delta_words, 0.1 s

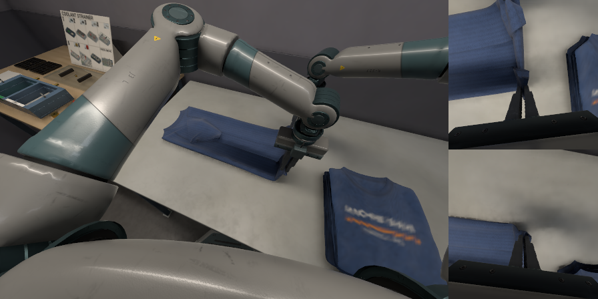R 306 473 472, 2 100 -1, 92 -3 -39, 4. L 219 474 264, 3 100 -1, 92 -3 -39, 7. Base. Camera 564, 0 81 59, 100 0 0

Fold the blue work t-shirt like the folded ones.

R left 27 up 29 away 11 tipnear 1 tipright 1 close 4 L left 28 up 29 away 11 tipnear 1 tipright 1 close 3 B500500500
